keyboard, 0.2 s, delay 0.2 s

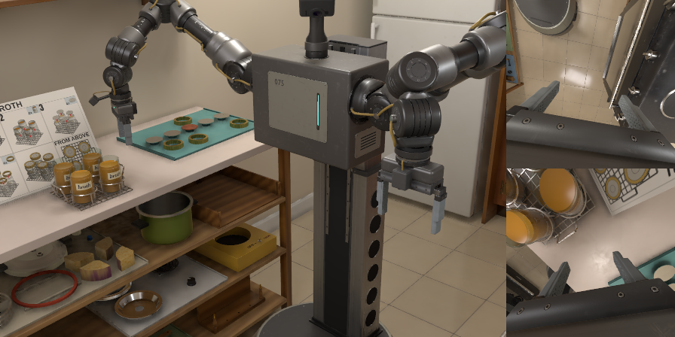R -441 672 1867, 0 100 -1, -42 1 91, 80. L 288 573 1069, 0 100 0, 70 0 -71, 110. Base. Camera 801, -1 39 92, 100 4 0

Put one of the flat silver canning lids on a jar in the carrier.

R> d8 f12 w45 e1
